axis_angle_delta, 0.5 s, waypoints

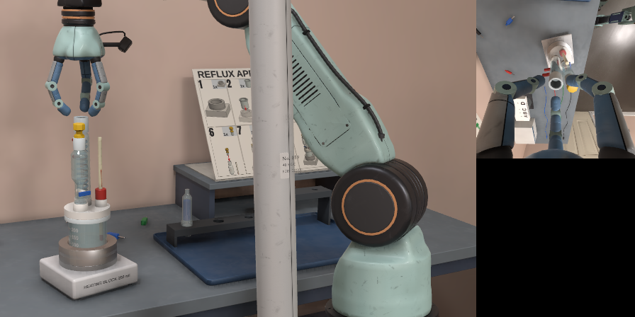R 470 313 1222, 0 -1 -100, -89 46 0, 40, tips 0 -28 146, 24 14 147, -24 14 147. Base. Camera -776 640 1403, 86 -46 -21, -46 -89 3

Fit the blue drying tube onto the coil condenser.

position: 1.8 -4.2 1.0; rotation: 0.01 0.00 -1.00 1.9; gripper: 3.9; thumb: 0.0 0.0 0.0; index: 0.0 0.0 0.0; middle: 0.0 -0.1 -0.1
base: 0.0 0.0 0.0
